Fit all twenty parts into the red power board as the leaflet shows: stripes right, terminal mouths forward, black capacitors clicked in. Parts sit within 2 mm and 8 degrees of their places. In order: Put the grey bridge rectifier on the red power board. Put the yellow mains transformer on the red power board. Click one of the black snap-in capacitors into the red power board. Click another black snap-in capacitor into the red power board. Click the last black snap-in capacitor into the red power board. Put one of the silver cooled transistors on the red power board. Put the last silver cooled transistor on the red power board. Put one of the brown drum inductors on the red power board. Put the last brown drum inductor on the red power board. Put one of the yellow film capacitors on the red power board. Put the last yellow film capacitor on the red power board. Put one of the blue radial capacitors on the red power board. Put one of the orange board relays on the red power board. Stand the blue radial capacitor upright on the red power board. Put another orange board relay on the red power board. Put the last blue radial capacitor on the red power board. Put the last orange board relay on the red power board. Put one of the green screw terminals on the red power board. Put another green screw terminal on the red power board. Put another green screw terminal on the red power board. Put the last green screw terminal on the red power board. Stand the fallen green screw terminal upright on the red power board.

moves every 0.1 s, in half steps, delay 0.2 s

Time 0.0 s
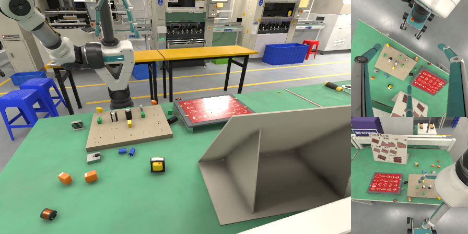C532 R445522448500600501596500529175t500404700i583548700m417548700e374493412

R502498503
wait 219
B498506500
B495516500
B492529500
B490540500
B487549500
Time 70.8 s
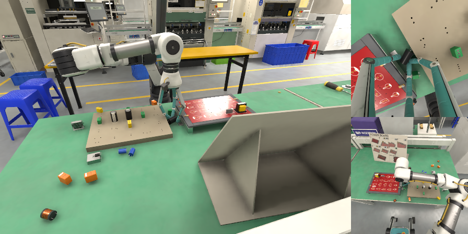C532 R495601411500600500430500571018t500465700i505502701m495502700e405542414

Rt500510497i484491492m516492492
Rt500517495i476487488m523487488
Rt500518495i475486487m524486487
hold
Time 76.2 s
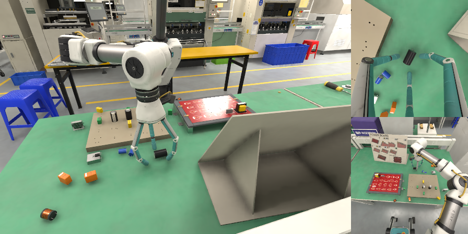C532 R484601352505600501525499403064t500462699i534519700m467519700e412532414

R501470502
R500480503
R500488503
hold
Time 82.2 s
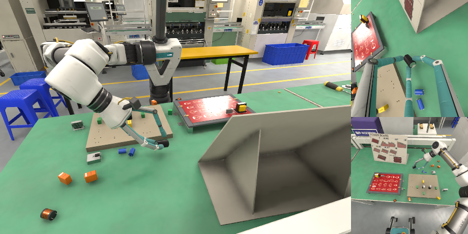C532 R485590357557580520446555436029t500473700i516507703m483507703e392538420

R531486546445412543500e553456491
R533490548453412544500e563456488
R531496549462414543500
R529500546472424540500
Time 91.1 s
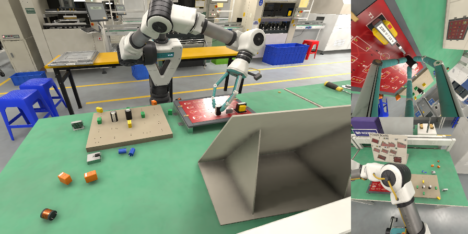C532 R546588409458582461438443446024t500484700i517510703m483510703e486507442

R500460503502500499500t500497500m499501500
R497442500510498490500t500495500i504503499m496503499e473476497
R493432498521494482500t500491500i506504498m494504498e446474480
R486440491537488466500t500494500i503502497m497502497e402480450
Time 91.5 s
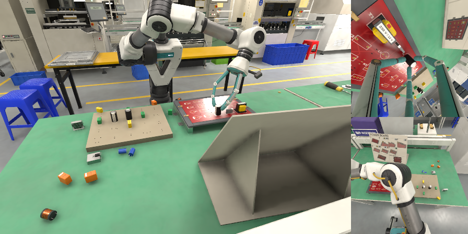C532 R546585409459583462437444446029t500481700i519511703m481510703e486506442

R478458487550484453500t500499500e372502423
R475482483552482449500i498499499m502499499e366522415
R477496485547484453500m501499499e374536423
R485504489537486463500
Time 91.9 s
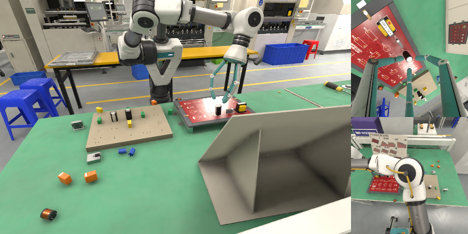C532 R545578408477595478433468433038t500475700i523513700m477513700e473502436

R491506494527490473500
R497506500515494484500i500500499m501500500
hold
hold
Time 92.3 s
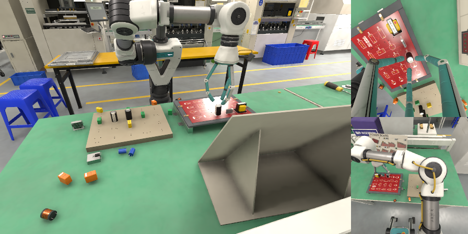C532 R543579407498600498435497424036t500476700i521512700m478512699e455507425

R502498503
hold
hold
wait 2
R502498503
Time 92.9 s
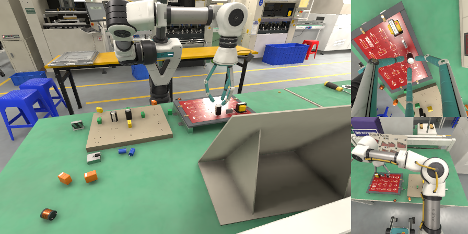C532 R544579408500600499436500424035t500476700i521512699m479512700e453508424

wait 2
R502500503t500505500i496498500m504498500
R502504503
R502508503t500505500m504497500
R502510503t500505500i496498500m504497500
R502510503502500499500t500505500m504497500
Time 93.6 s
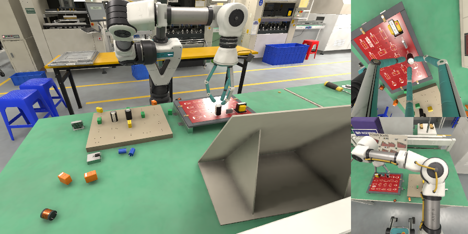C532 R544580408500600499436499424027t500481700i518510699m483510699e453508424

R502508503t500505500i496498500m505498500
R501508502t500505500i497498500m505498500
R500508503t500505500i497498500m504498500
R500508503t500505500i497498500m504497500
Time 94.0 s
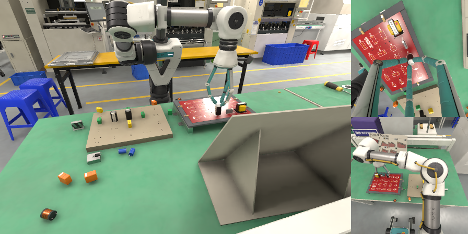C532 R544581408500600500436500424016t500487700i514508699m488507700e453509423

R500508503t500505500i497498500m504497500
R502510503t500505500i497498501m504498500
R501512502t500505500i497498501m505498500
R501516502t500501500i497498501m505498500
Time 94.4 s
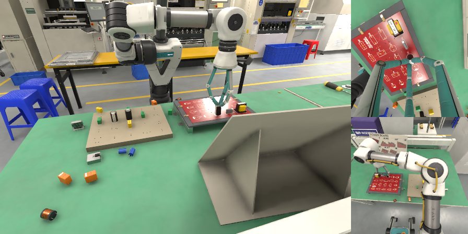C532 R544582408501600500436500424006t500493700i511506699m492504700e453510423

R500516503i496498500
R498514501i496498500
R498508501i495499500
R498502501m502499500
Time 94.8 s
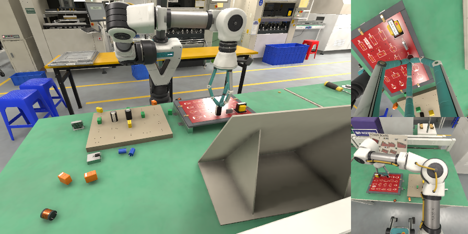C532 R544583408501600500436501424002t500492700i509504699m496502699e453510423

R500498503i495499500
R500492503
R500488503t500508497i493498497m507497497
R500484503t500519492i480489490m521489489
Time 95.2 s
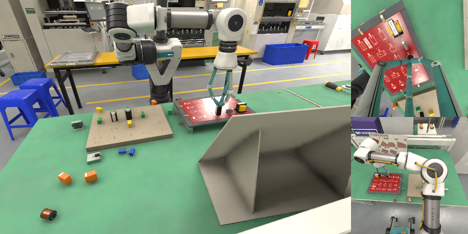C532 R544583408501600500436501424000t500492701i507503700m496502700e453510423

R500482503
R501482504t500517493i480489490m522487489
R501484504t500518493i479488490m523487489
Rt500519492i478487489m524486488
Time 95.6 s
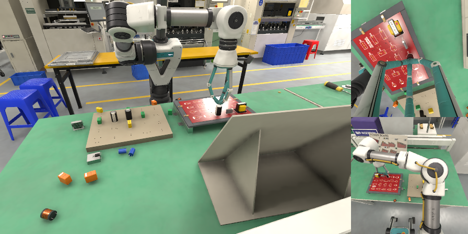C532 R544581408501600500436500424000t500495699i505503699m496502699e453510423

Rt500520492i477486488m525485487
Rt500520491i475486487m527484486
Rt500521490i474485486m528483484
Rt500522490i473484485m529483484
Rt500523490i472483485m530482483
R496488501t500513494i481489490m520487489
R484474502498498501500t500490499i504502498m496501497
R453470500498492501500t500470501i524513501m475513500e456486500
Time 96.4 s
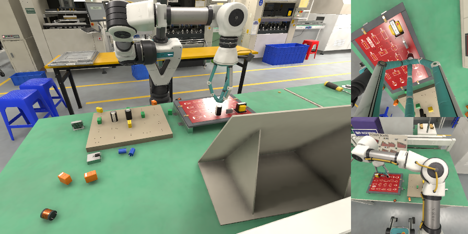C532 R544579408501600500436500424000t500497698i504503699m497503699e453509424

R416476500500486500500t500468502i528516502m471517501e416488494
R380486499500478500500e383496489
R358492500500472500500t500492500i510506500e360508488
R348494502500466500500e351518493
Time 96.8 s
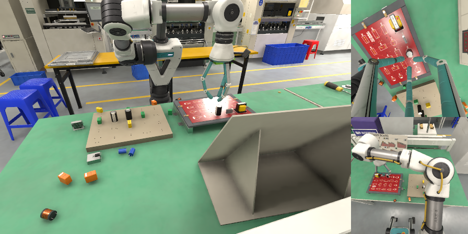C532 R538576408500600500438500421042t500470699i523513699m477513699e447507424

R345496502501462502500e351520503
R346498503501460502500e354530507
R348498502501458502500e360532516
R349496504500458503500
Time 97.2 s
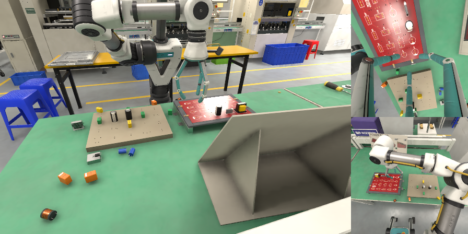C532 R514575407501600499453500412063t500462699i533519700m467519700e423508422

R348496502500458503500
R346498503500458503500
R346502503501460502500
R351508503501464502500e376556551
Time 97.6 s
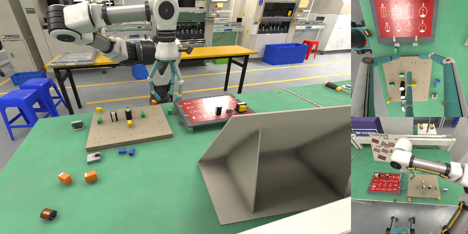C532 R489575406501600499475500403063t500462699i533519700m467519700e400513426

R358516502501468502500e385556557
R378526503500474503500
R401534503500480503500
R435540503500486503500
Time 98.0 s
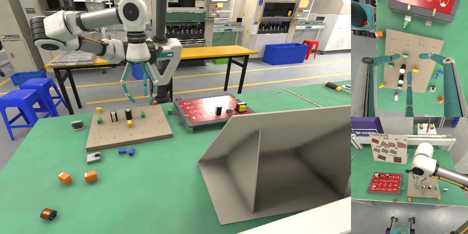C532 R465576406501600500495500400063t500462699i533519700m467519700e379522433

R465538503
R487530502
hold
hold
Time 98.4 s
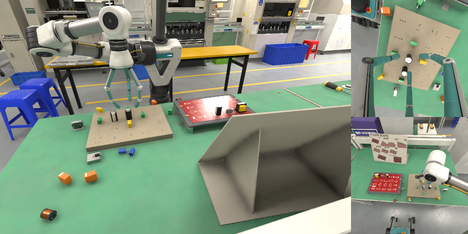C532 R452582406501600499505499400063t500462699i533519700m467519700e368529439

hold
hold
R501510502t500504500i496498500m504498500
R501524504501502502500t500510500i491495500m509495500
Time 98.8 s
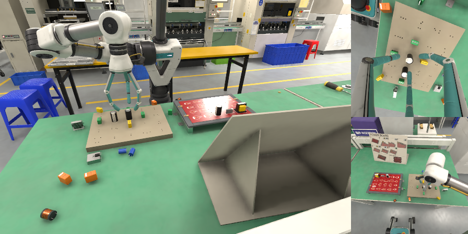C532 R451585406500600500505500400063t500462699i533519700m467519700e368530439

R501530504t500512500i490494500m511494500
R501528504500502500500t500512500i489494500m511494500
R502520503t500512500i489494500m511494500
R501512502t500511500i490494500m510494500
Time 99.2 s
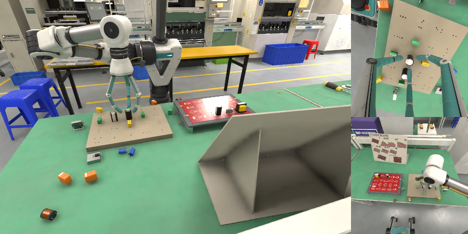C532 R451588406500600500505500400042t500473699i524514700m476514700e368531439

R501506502t500504499i494497498m506496498
Rt500510497i487493495m513492495
Rt500516494i480489491m521488491
Rt500517494i479488491m522488491
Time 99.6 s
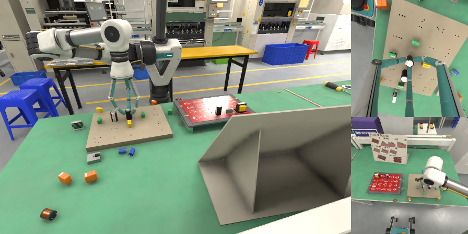C532 R451590406500600500504500400022t500483699i515509699m485509699e367533439

R501496502
R501492502i479488492
R504478502500498500500
R511464502500494500500
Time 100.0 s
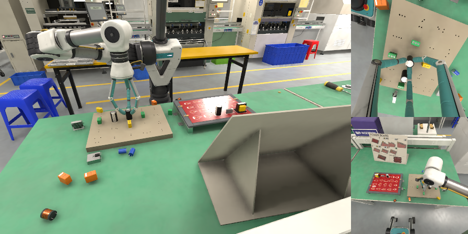C532 R451591406500600500504500400019t500485698i514508698m486508699e367533439

R534452502500484500500e527470486
R563450501500472500500
R592456500500458500500
R610468498500446500500
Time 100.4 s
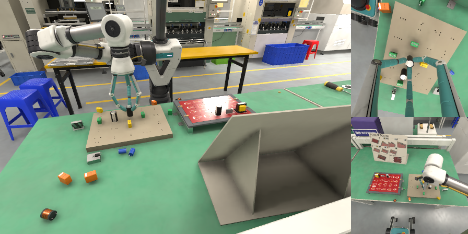C532 R453586406500600500509500400019t500485698i514508699m486508699e369531438

R619478497500438500500
R623484499500434500500e599478442
R622490500500430500500e598482448
R619494500500428500500
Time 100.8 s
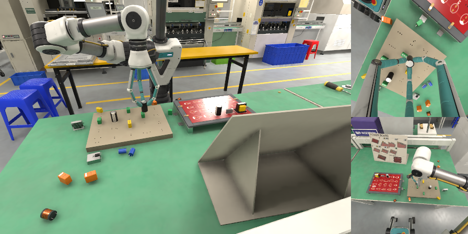C532 R470581405500600500538500407019t500485698i514508699m486508699e382524430

R616496499499426498500
R616498499499426498500
R616500499499426498500
R618500498500426500500e608504468
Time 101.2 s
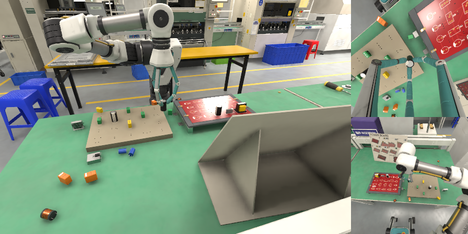C532 R489580405500600500571501430019t500485698i514508699m486508699e399521422

R620498499500428500500
R622498497499430498500
R619500500500438497500
R614500501500446497500
